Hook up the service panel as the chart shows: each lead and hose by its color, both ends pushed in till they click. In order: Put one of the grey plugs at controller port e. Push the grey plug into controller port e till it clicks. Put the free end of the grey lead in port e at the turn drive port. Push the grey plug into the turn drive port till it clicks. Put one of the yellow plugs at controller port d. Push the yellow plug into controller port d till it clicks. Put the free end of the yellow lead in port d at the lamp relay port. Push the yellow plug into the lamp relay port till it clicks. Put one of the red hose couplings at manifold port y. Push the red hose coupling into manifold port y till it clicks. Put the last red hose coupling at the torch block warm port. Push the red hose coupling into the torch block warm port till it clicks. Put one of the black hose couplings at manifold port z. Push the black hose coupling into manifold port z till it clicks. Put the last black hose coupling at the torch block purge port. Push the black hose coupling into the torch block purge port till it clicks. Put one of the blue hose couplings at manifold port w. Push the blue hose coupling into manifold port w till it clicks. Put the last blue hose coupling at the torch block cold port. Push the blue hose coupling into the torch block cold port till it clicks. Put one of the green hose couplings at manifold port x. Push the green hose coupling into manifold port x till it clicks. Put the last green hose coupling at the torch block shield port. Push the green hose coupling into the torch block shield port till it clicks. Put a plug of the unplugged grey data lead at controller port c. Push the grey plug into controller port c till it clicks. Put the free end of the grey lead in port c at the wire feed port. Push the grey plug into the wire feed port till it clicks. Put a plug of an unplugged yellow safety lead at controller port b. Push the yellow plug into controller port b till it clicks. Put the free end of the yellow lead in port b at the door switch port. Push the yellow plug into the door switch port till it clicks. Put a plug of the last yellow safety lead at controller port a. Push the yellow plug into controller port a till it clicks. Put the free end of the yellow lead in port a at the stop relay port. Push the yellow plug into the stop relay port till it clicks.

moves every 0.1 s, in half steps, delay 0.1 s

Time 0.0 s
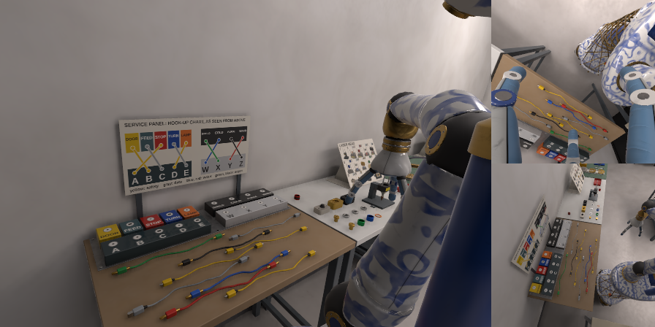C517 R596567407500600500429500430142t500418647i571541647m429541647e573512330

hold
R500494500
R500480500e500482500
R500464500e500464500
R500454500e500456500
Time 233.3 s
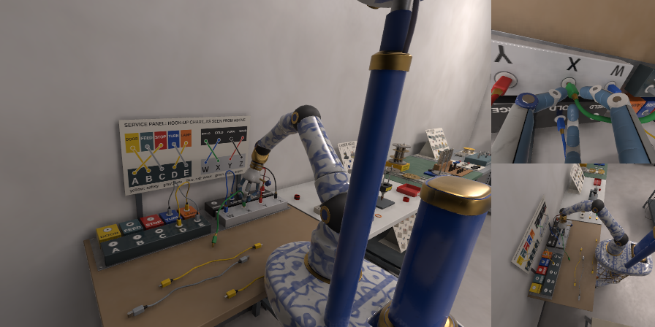C517 R508624530474596490409472468023t500481646i517510647m483510646e553523472

Rt500503500i497498500m503499500
Rt500505500i496498500m504498500
Ri496498500m504498500
Rt500505500i496498500m504497500
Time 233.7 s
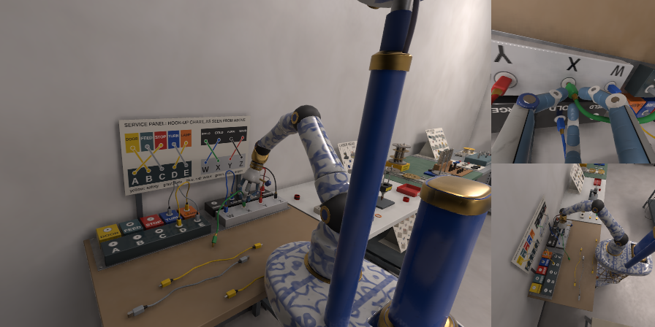C517 R508624530474596490409472468016t500485646i514508647m485509647e553523472

Rt500505500i496498500m504497500
Rt500505500i496497500m504497500
Rt500505500i499500500m505498500
Rt500499500m505498500
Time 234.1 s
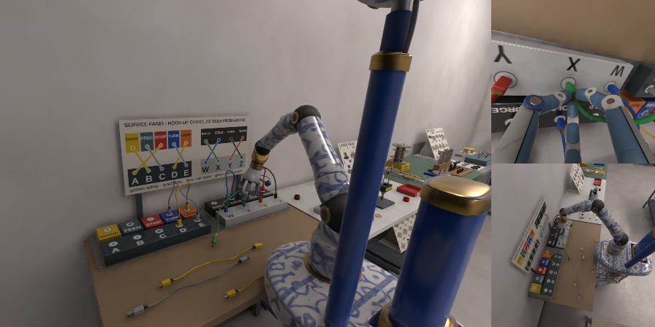C517 R508624530474596490409472468007t500490647i511507647m489506647e553523472

Rt500504498i493496497m506497497
Rt500507497i489494495m508495495
R500502500t500508497i489494495m508495495
R503508499
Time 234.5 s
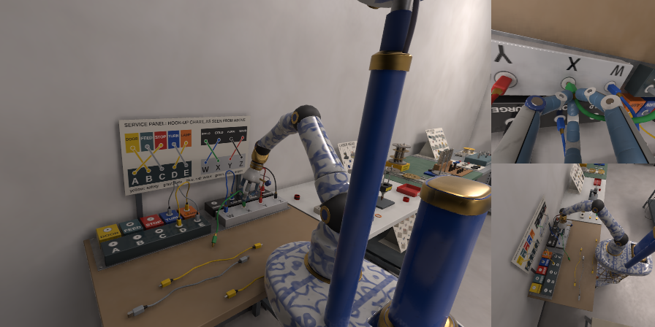C517 R508624530474596490409472468004t500493646i511506647m491505647e553523472

R503514499i489494494m509495494
R502518501t500505497i488493494m511494494
R502522501t500503499i491495496m508496496
R504526501
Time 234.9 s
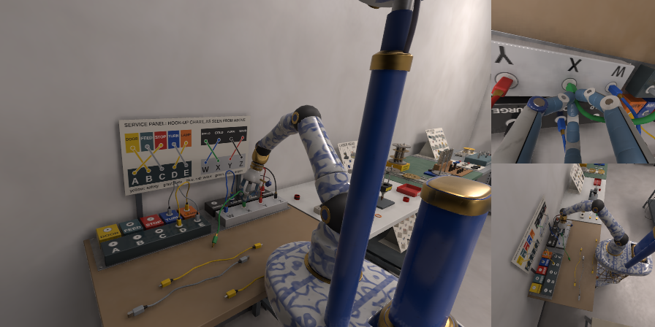C517 R508625530473596491410472468003t500495645i510506647m491505647e553523473

R504528501
R504524501
R504526501
R506526502
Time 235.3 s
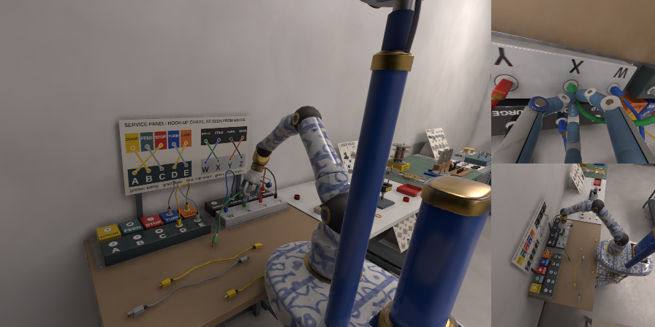C517 R509626530473596491410471468003t500496645i510508647m490507647e554524473

R505526503
Rt500501499i491492495
hold
hold
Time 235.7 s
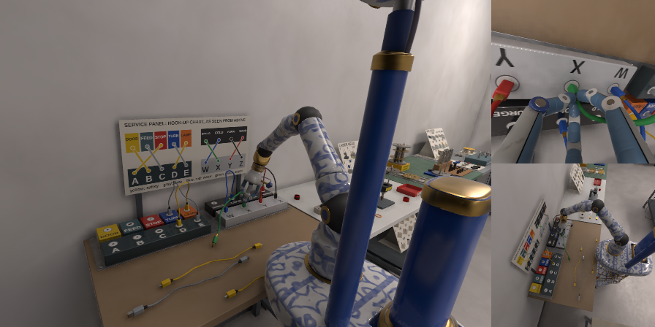C517 R509626530472596490410471468004t500496645i511509647m491508647e554524474

hold
R502516501
R502506501t500495500i496495497m503496497
R503504502t500486502i504500499m494501499
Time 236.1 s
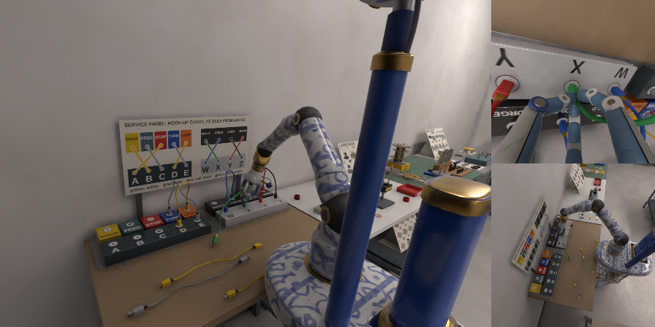C517 R509626530473596490410471468004t500496645i511509647m491508647e554524473

Rt500482502i509503500m489504500
R502502501i509503500m489505501
R500494500m493504501
R506482502500502500500
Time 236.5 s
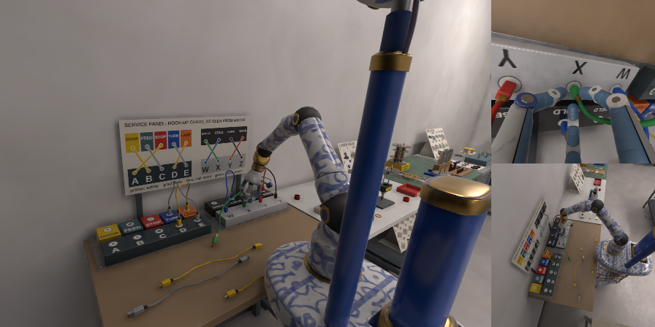C517 R509626531474596490409472468028t500478646i519511647m481511647e554524473

R515472503498506499500t500499500
R522460500496512499500
R522450488491522499500
R513460466486534500500
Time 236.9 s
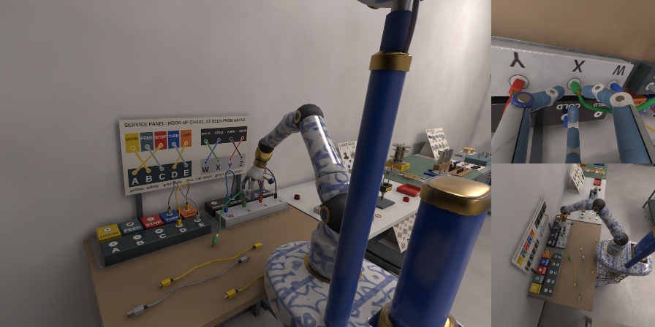C517 R513619530473596490407472475031t500477646i521512647m479512647e556519470

R503478445479544498500
R492492430475552498500
R484500420473556497500
R480506415472558496500
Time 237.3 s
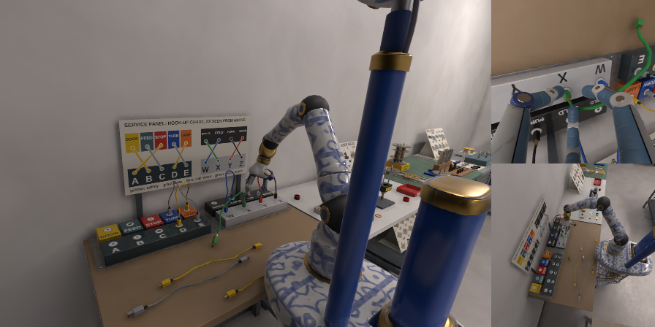C517 R512615517470594486405472514031t500477646i521512647m479512647e556511461

R476506417472558496500
R468508421472558496500
R461510426470556494500
R457512428469554496500
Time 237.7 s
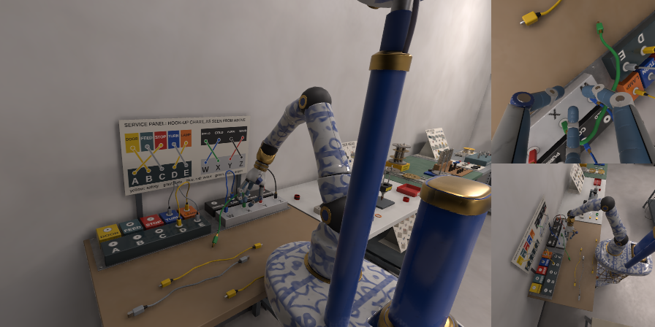C517 R506616499465592481421482558031t500477646i521512647m479512647e553507454

R455512431470554494500
R456510432468554493500
R456514432468554493500
R461522440471548493500
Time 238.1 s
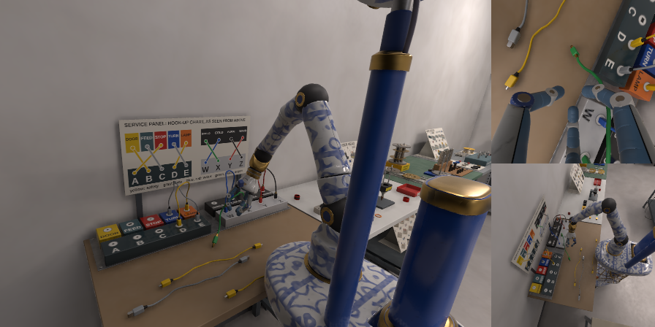C517 R496619484460588476452502587031t500477646i521512647m479512647e549506450

R466526453476538493500
R477526470483526496500
R487522487492512497500
R496512495498504499500
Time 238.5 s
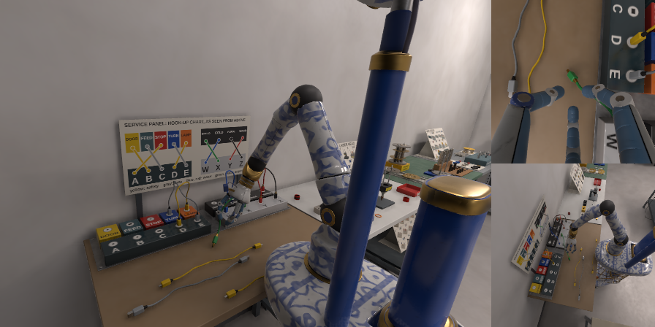C517 R489624475457586473475518595031t500477646i521512647m479512647e545508451

R498504499500502500500
hold
R502500501
hold
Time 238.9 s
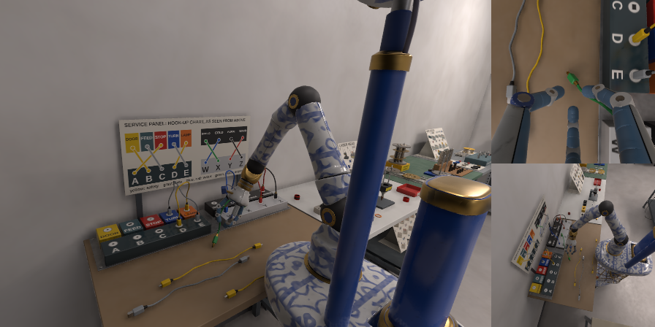C517 R488625475457586473477519595031t500477646i521512647m479512647e545508452

hold
hold
R502500501
hold
hold
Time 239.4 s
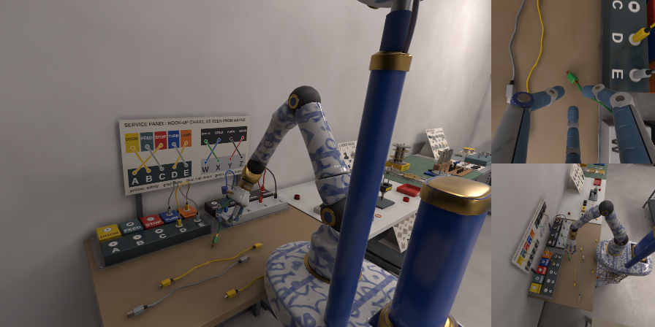C517 R489626475457586473477518595031t500477646i521512647m479512647e545508452

hold
R496508495499498502500
R492516487501496503500
R486528478502494504500e484510509
R483538472504494505500
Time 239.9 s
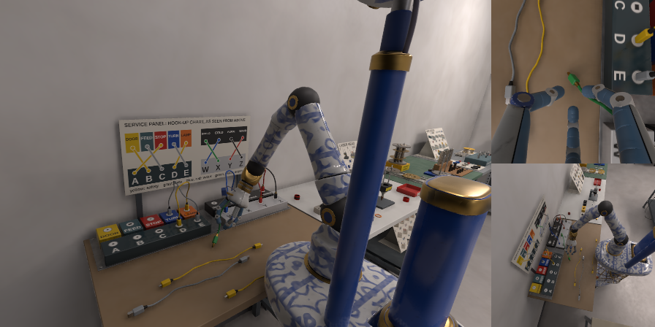C517 R488628473457586472475518595031t500477646i521512647m479512647e543509453

R481542478502494504500
R482536488502496501500
R482530495502498501500
R484526499
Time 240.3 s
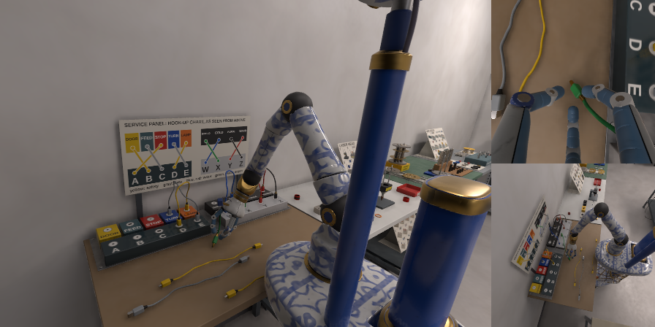C517 R483637469456585472470516594031t500477646i521512647m479512647e540514458

R489518502
R494510501
R498504499
hold
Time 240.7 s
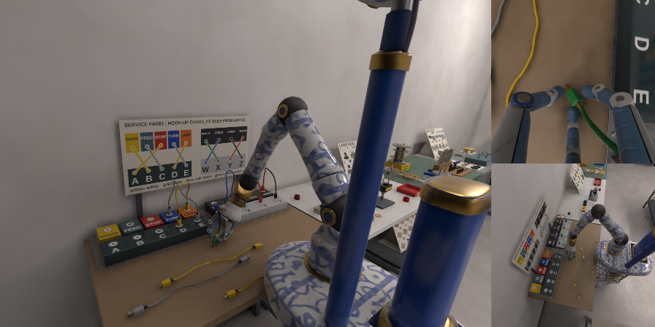C517 R481640469456585472470516594031t500477646i521512647m479512647e538516460

hold
R499500502t500505500i495498500m505497500
hold
Rt500505500i495497500m505497500
Rt500505500i495497500m505497500
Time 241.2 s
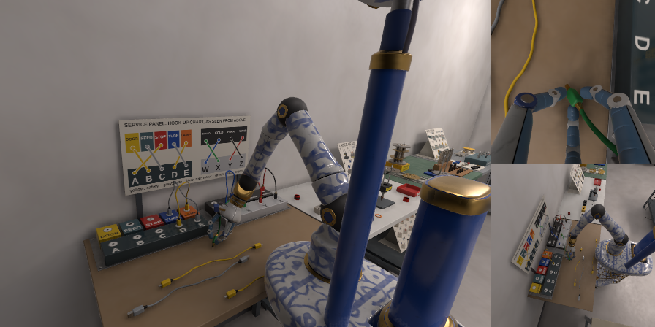C517 R481640470456585472470516594023t500481646i517510647m483510647e538517460

Rt500505500i495497500m505497500
Rt500505500i495497499m505497499
Rt500502499i496498498m504498498
Rt500504497i492495495m508495495
